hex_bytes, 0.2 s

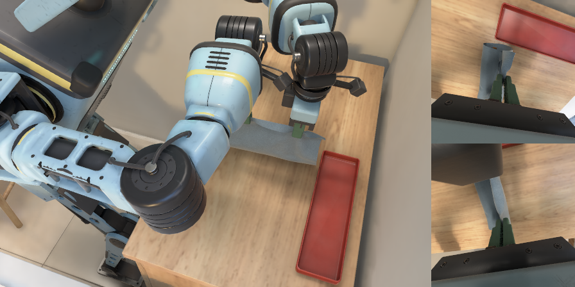R 60 643 566, 11 99 0, -28 3 -96, 3. L 167 647 532, -2 100 4, -28 3 -96, 7. Base. Camera 771, -1 79 61, 100 1 0

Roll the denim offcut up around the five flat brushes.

7FC7887DC800800800FFF7FF79B7E77EE7F0800F26800800800
